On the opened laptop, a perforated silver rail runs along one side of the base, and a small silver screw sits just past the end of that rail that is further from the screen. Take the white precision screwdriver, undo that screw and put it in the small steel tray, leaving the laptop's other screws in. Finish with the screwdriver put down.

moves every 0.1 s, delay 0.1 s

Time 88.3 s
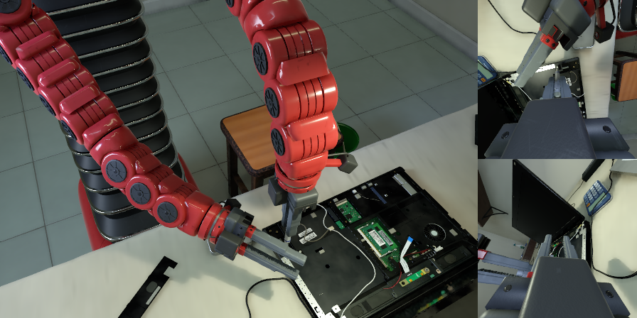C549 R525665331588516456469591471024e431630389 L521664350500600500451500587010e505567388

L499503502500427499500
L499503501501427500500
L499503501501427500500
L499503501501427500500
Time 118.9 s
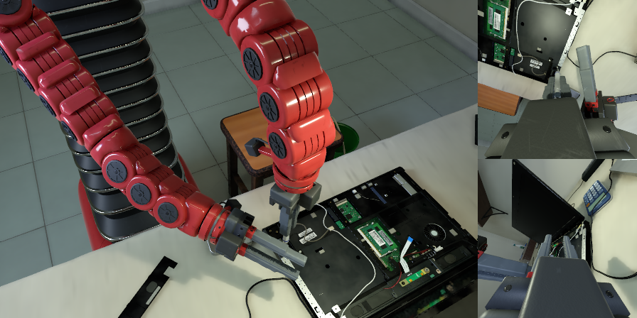C549 R525665331588516456469591471024e430630389 L521664350501600500455500411010e497566385

L501503502500454499500
L501503502500473499500
hold
L501503502
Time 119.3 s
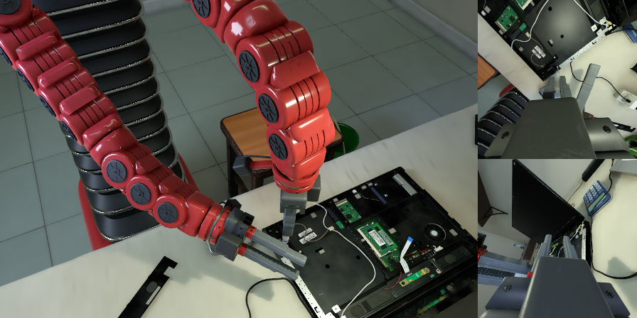C549 R525665331588516456469591471024e430630389 L521664350501600500493500400010e495569385

hold
hold
L501503502500497499500
L501503502500481499500
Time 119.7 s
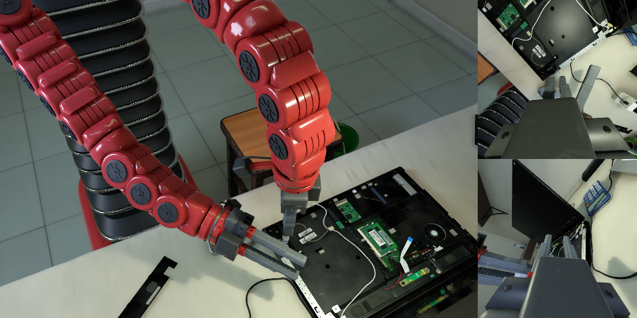C549 R525665330588516456469591471024e430630389 L521664350501600500495500400010e495569385

L501503502500462499500
L501503502500447499500
L500504502500439499500
L500503502499436498500
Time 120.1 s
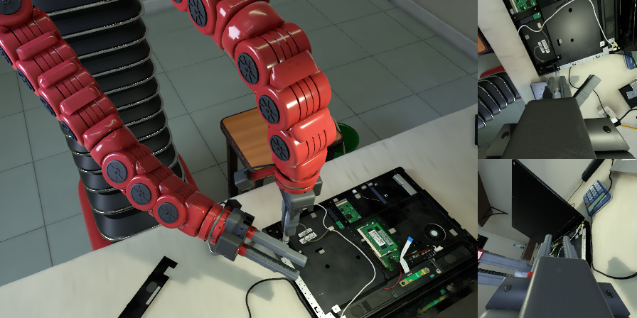C549 R525665330588516456469591471024e431630389 L521664350500600501539501408010e493573386

L500503501499435498500
L500503501500435498500
L500503502500435499500
L500504502499435499500
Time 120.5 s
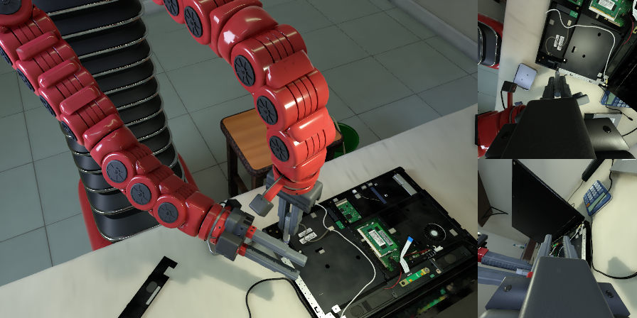C549 R525665330588516456469591471024e430630389 L521664350501600501589500454010e492576386

L500504502499435499500
L500503502500435499500
L501503502500438499500
L501503502500454500500
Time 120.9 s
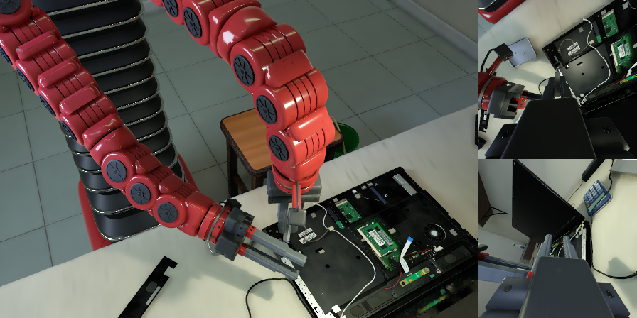C549 R525665330588516456469591471024e430630389 L520664350501600501598499520010e492577386

L501503502500472500500
hold
hold
hold
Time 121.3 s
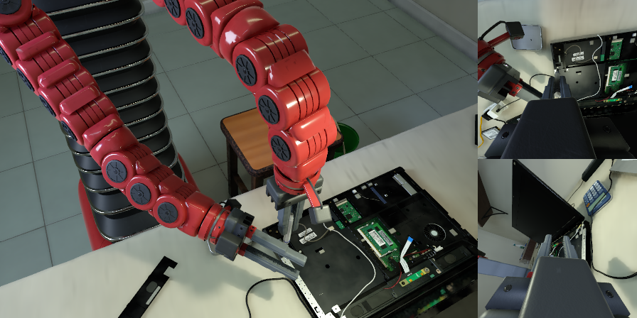C549 R525665331588516456469591471024e430630389 L521664350500600501590500543010e492577386

hold
L500499502
L500496503500504499500
L500495502501523499500
L500495502501546499500
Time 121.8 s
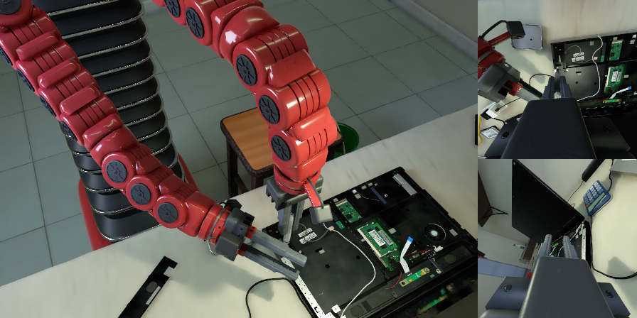C549 R525665330588516456469591471024e430630389 L521664350500600501591499542010e491576386

L500496501501564500500
L500497501500573500500
L500498501501576501500
L499499502501577501500
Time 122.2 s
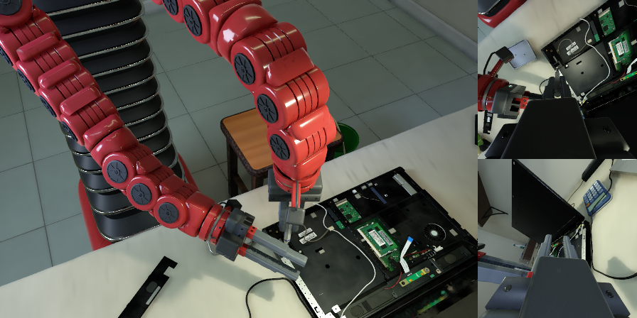C549 R525665330588516456469591471024e430630389 L521663350501600501598499479010e491575386

L499499502501577501500
L498499502501577501500e510484496
L499497501501577500500
L499497501501577500500
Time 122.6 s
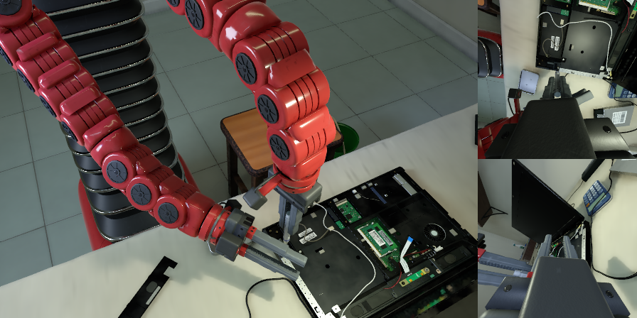C549 R525665330588516456469591471024e431630389 L521663350502600501552500414010e493570385

L500498501501577501500
L500497501501577501500
L499499502501578501500
L500498501500578501500
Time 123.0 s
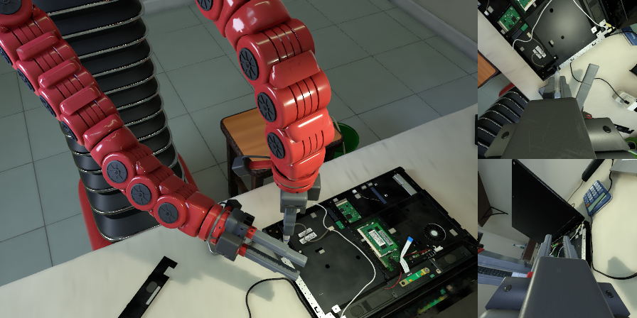C549 R525665330588516456469591471024e431630389 L521663350502600501472501404010e498565384

L499498501501577501500
L499498501501577501500
L499498500501577501500
L499498500501577501500
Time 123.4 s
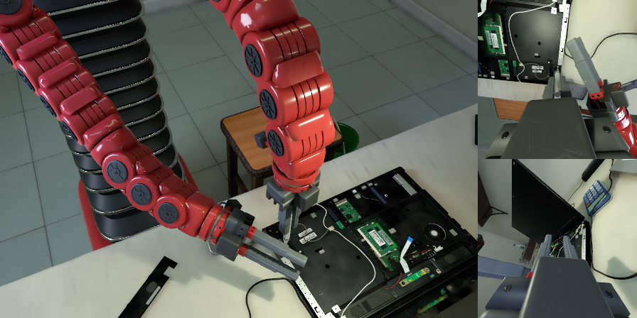C549 R525665330588516456469591471024e431630389 L521663350502600500411502455010e501563384

L499499500501578501500
L499499500500578501500
L499499500500578501500
L499498501500577501500
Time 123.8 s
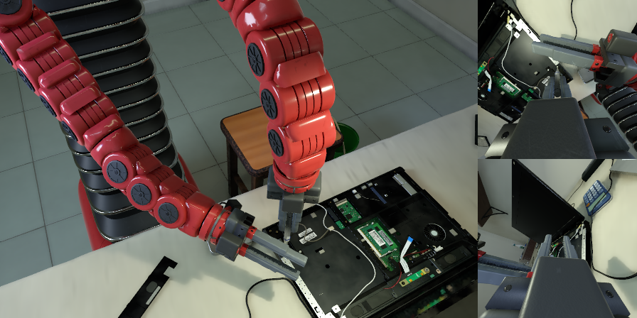C549 R525665330588516456469591471024e431630389 L521663350501600500406501535010e502563386

L499498501501577501500
L498499501501577501500
L498499501501578501500
L498499500500578501500
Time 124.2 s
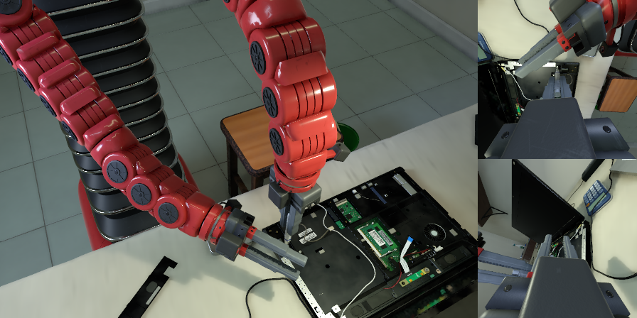C549 R525665330588516456469591471024e431630389 L521663350501600501462499592010e504566388

L498500501500578501500e505519511
L498501501500574501500
L499499500500554501500
L499499501500532501500
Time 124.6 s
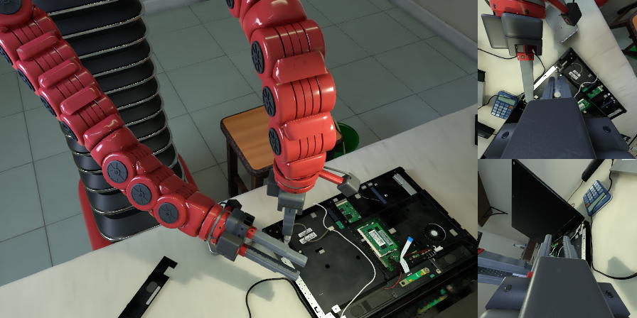C549 R525665330588516456469591471024e431630389 L521663350501600501541499591010e506571391

L498499501
hold
hold
hold
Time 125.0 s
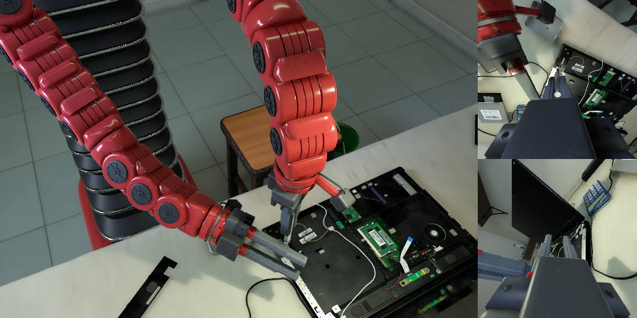C549 R525665330588516456469591471024e431630389 L521663350500600501557499582010e506572392

L499499501500497499500
L499500501500482499500
L499502501499465499500
L499503501499451500500
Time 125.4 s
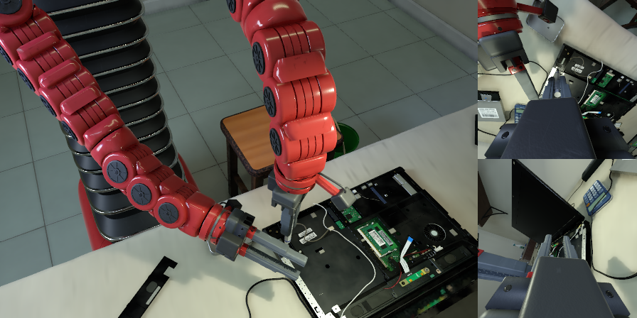C549 R525665330588516456469591471024e431630389 L521664350501600501545499589010e506571391

L499504501499444500500
L499504501500441500500
L499504500500440500500
L499503500500440500500
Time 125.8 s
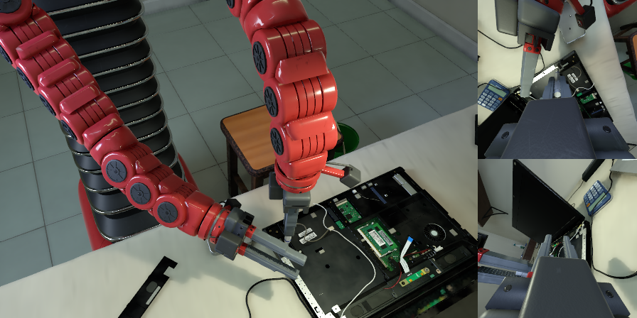C549 R525665331588516456469591471024e431630389 L521664350500600500486500599010e505568389

L499503500500439500500
L499503501500439499500
L499504501499442499500
L499504501500457499500
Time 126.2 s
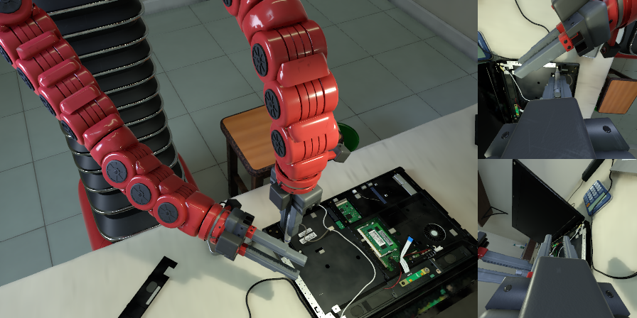C549 R525665331588516456469591471024e431630389 L521664350500600500430500572010e504566387

hold
hold
hold
hold
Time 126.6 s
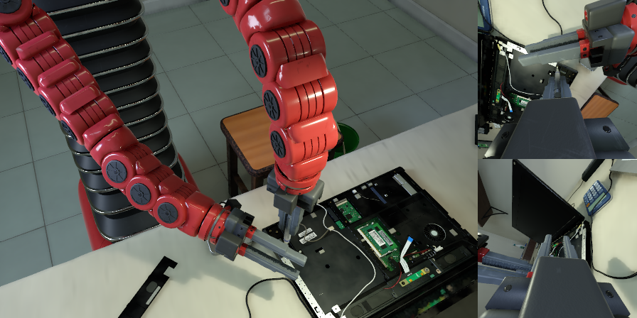C549 R525665331588516456469591471024e431630389 L521664350500600501416500555010e503566386

hold
L499504501499497500500
L499503501499481499500
L499503501499462499500
L500503501499447499500
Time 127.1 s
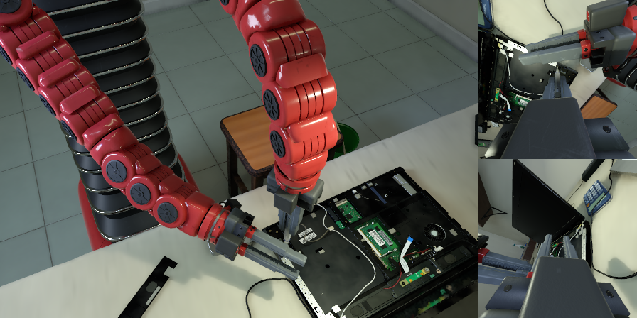C549 R525665331588516456469591471024e431630389 L521664350501600500412501547010e503565386

L500503501499440499500
L500504501499437499500
L500503501499436499500
L500503501500435499500
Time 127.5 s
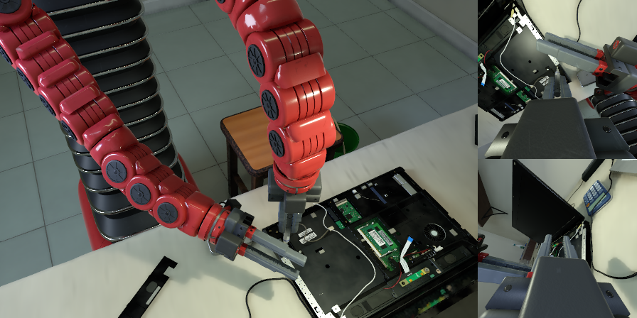C549 R525665331588516456469591471024e431630389 L521664350501600500401501487010e501564385

L500503501500435499500
L500503501500435499500
L500503501499435499500
L500502502499435498500
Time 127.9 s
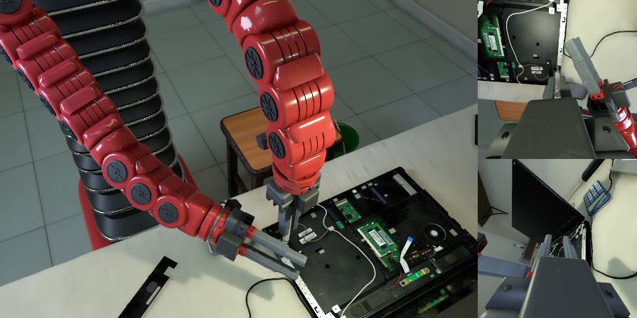C549 R525665330588516456469591471024e431630389 L521664350501600500431501427010e499565384

L501503502500438498500
L501503502500454499500
hold
hold
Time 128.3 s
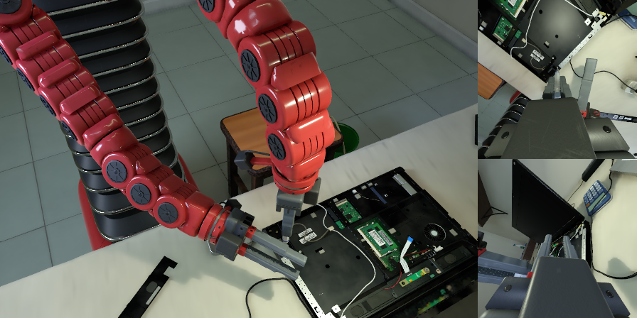C549 R525665330588516456469591471024e431630389 L521664350501600501484501401010e496568384

hold
hold
hold
L500503502500496499500
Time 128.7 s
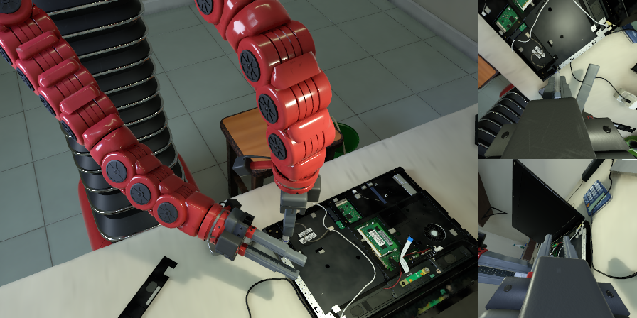C549 R525665330588516456469591471024e431630389 L521664350501600500491501400010e496568384

L500503502500480499500
L500503502500462499500
L501503502500447499500
L501502502500439499500
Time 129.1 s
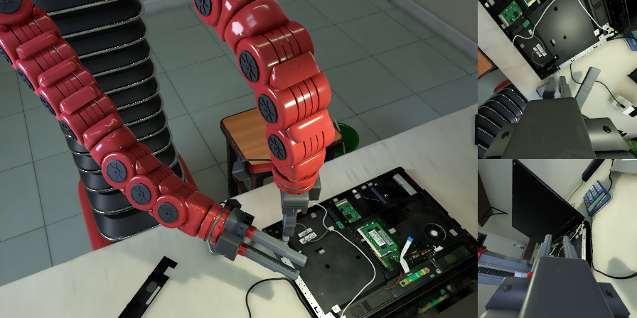C549 R525665330588516456469591471024e431630389 L521664350501600501513500401010e495570385

L501502502500436498500
L500503502499435498500
L500502501499435498500
L500502501499435498500
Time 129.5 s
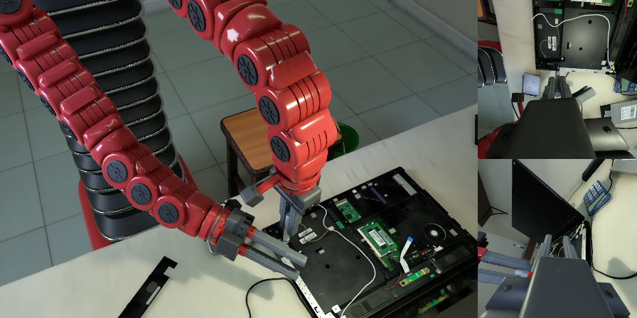C549 R525665331588516456469591471024e431630389 L521664350501600502572500430010e492575386

L499503502499435499500
L500503502499435499500
L500503501499434499500
L500502501500438499500
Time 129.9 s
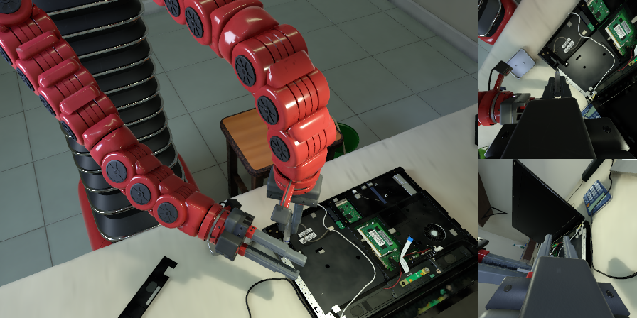C549 R525665330588516456469591471024e431630389 L521664350501600501600499492010e492576386

L500502501500453499500
hold
hold
hold
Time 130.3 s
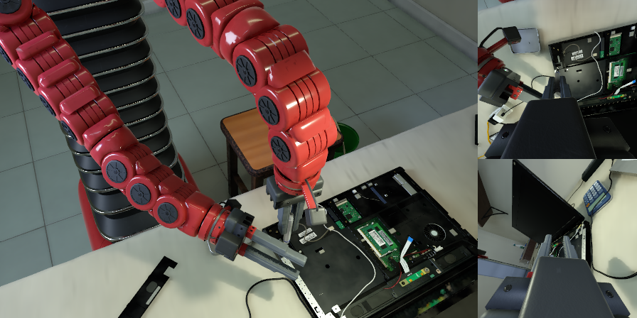C549 R525665330588516456469591471024e431630389 L521664350500600501592499538010e492577386

hold
hold
L500499501
L500495502500504499500
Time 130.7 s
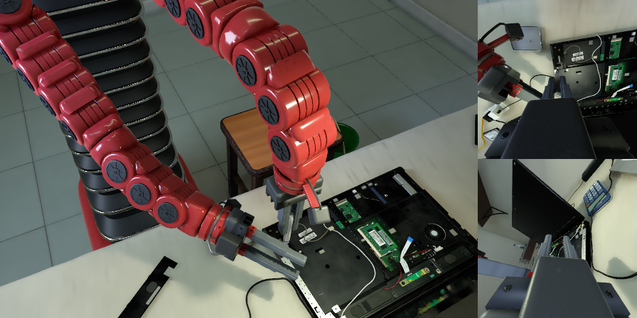C549 R525665330588516456469591471024e431630389 L521664350500600501592499540010e492577386

L501495501501524499500
L500495501501549500500
L500495501501568500500
L499497501501578501500
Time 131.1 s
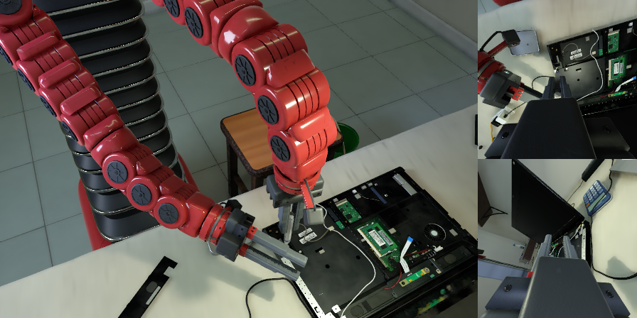C549 R525665330588516456469591471024e431630389 L521663350501600502600499503010e492576386

L499497501501581501500e503492497
L500498501501582501500
L499499502501583501500
L499498502501583501500
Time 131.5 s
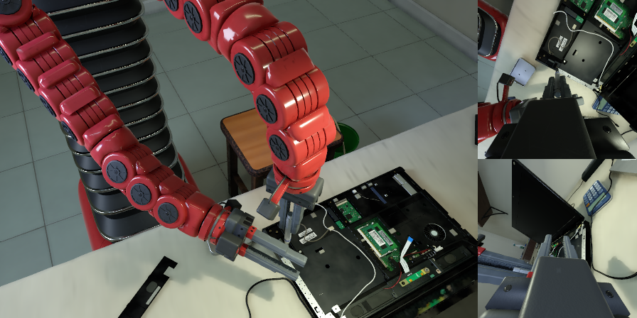C549 R525665330588516456469591471024e430630389 L521663350502600502575500434010e492572385

L499497501501583501500
L500498501501583501500
L499497501501583501500
L499498502502583501500
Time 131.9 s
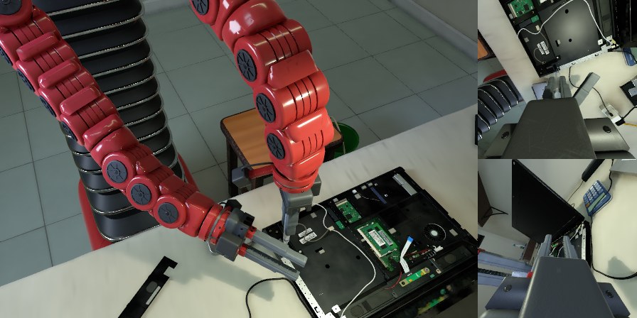C549 R525665330588516456469591471024e430630389 L521663350503600501486501401010e496565384

L500498501501583501500
L499498501501583501500
L499499501501583502500
L500498500501583501500
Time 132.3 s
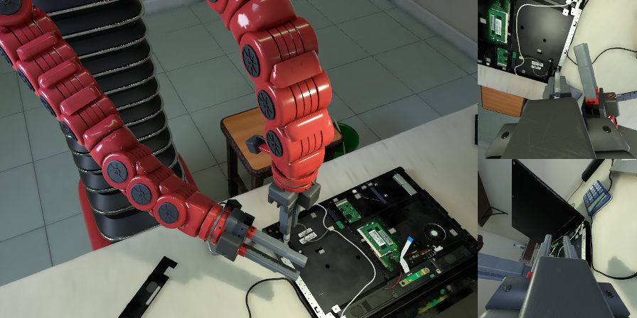C549 R525665330588516456469591471024e430630389 L521663350502600500421502439010e500562384

L499499500501583501500
L499499500501583501500
L499499501501583501500
L499499501501583501500
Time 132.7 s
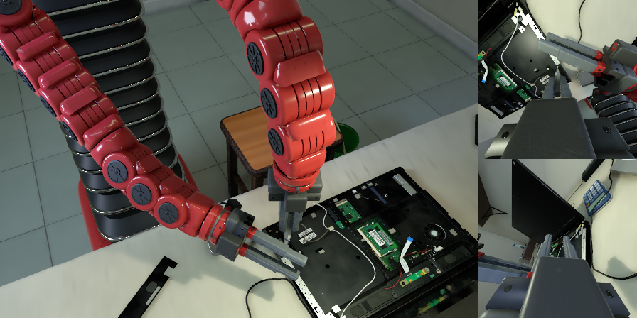C549 R525665330588516456469591471024e430630389 L521663350502600500403501523010e502563385

L499498501501583501500
L499498501501583501500
L498499501501583502500
L498499501501583502500
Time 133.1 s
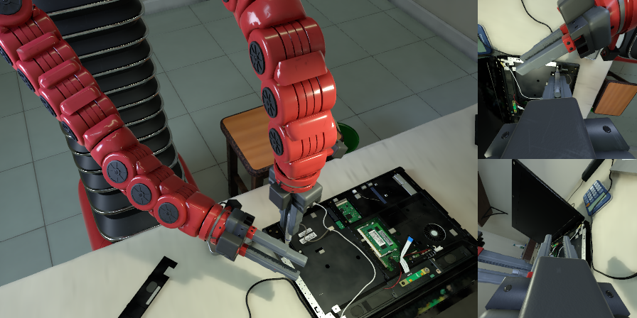C549 R525665330588516456469591471024e430630389 L521663350501600501466499594010e504565388

L498499500500583502500
L498501501500579502500
L499499500500559501500
hold
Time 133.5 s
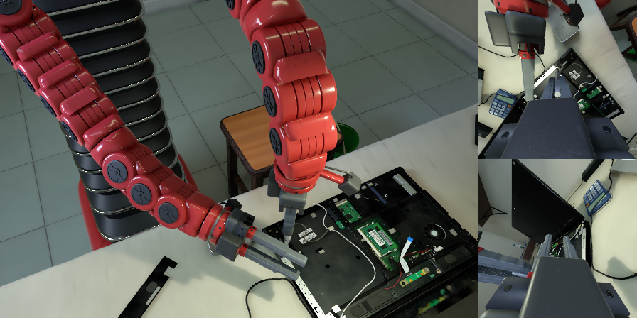C549 R525665330588516456469591471024e430630389 L521663350501600502539498592010e506572391

hold
hold
hold
hold
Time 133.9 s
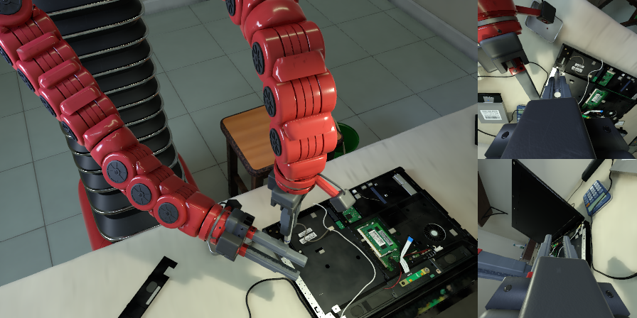C549 R525665330588516456469591471024e430630389 L521663350501600502557498582010e506573392

L499499501500497500500
L499500501499483500500
L499502501499465500500
L499503501499451499500
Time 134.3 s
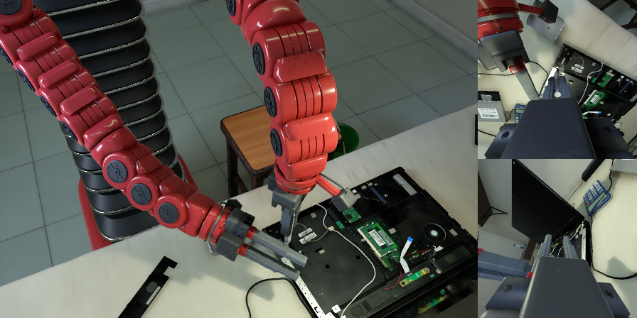C549 R525665330588516456469591471024e430630389 L521664350500600501545499589010e506573392

L499504500499444499500
L499505501500442499500
L498505501500441499500
L499505501500440500500
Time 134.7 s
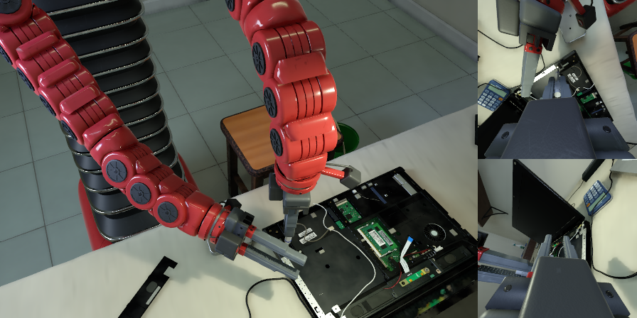C549 R525665331588516456469591471024e431630389 L521664350501600500487500599010e505570390

L499505501500440500500
L499504501499440500500
L499504501499443499500
L498504501499457499500
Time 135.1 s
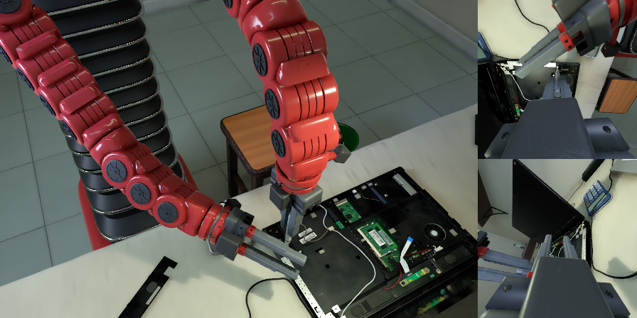C549 R525665331588516456469591471024e431630389 L521664350500600500431500572010e504567387

hold
L498504500500489500500
hold
hold
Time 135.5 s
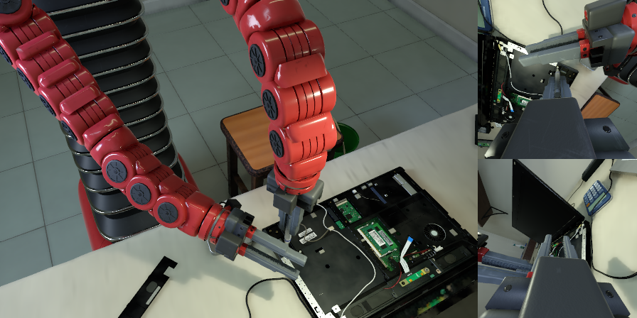C549 R525665331588516456469591471024e431630389 L521664350501600501417500555010e503566386

L499504501
L499504501499497500500
L499504501499481500500
L499504500499463500500
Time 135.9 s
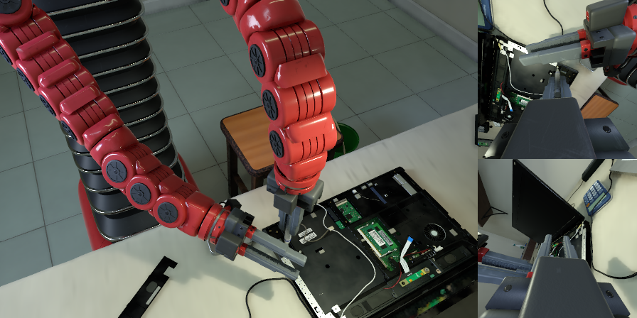C549 R525665331588516456469591471024e430630389 L521664350501600500412501547010e503566386

L499503500499448499500
L498504500499441499500
L498504501499438499500
L499504501499437499500
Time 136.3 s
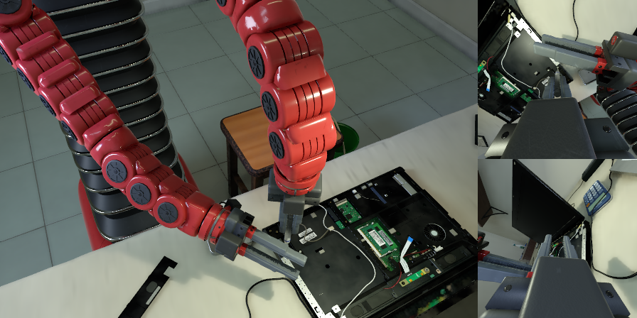C549 R525665331588516456469591471024e431630389 L521664350501600501400502496010e502565385

L499503501499436499500
L499504501499436499500
L499504501499436499500
L499504502499436498500
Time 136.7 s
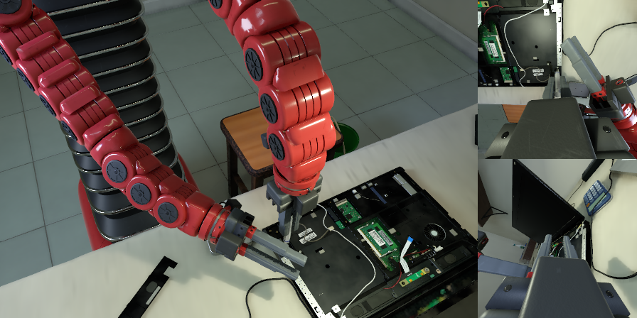C549 R525665331588516456469591471024e431630389 L521664349502600501425502434010e500566384

L499504502499436498500
L499504502499439498500
L500504502499455499500
L500504502
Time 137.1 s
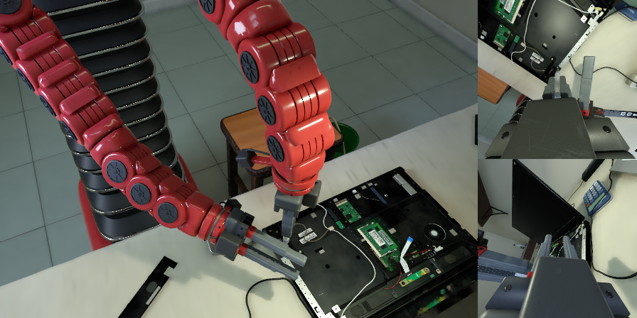C549 R525665330588516456469591471024e431630389 L521664349502600502478502402010e497568384

hold
hold
hold
hold
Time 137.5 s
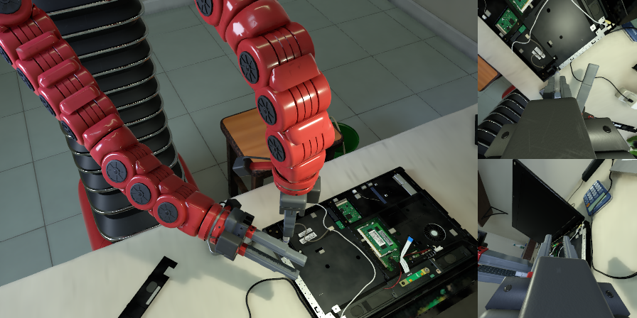C549 R525665331588516456469591471024e431630389 L521664350502600501488501401010e496568384

L500504502500497500500
L500504502500481499500
L500504502500462499500
L500503502500447499500
